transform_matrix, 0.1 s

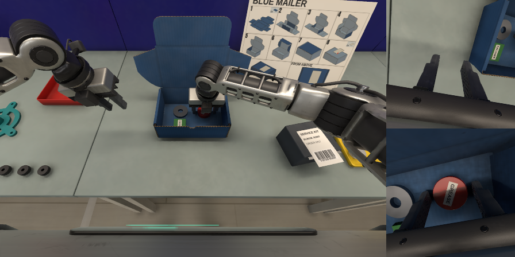R 500 -42 20, 25 0 -97, 0 -100 0, 65. L 416 219 147, 21 -17 -96, -1 -98 17, 35. Base. Head 0 57. Camera 109 0 503, 54 0 -84, 0 -100 0
right matrix: 0.969 0.000 0.246 0.500 0.000 -1.000 0.000 -0.042 0.246 0.000 -0.969 0.020; gripper: 0.065
left matrix: 0.977 -0.008 0.212 0.416 0.029 -0.985 -0.171 0.219 0.210 0.173 -0.962 0.147; gripper: 0.035
base: 0.000 0.000 0.000
head: 0.001 1.001

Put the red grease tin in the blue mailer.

right matrix: 0.969 0.000 0.246 0.500 0.000 -1.000 0.002 -0.041 0.246 -0.002 -0.969 0.020; gripper: 0.069
left matrix: 0.977 -0.008 0.212 0.416 0.029 -0.985 -0.171 0.219 0.210 0.173 -0.962 0.146
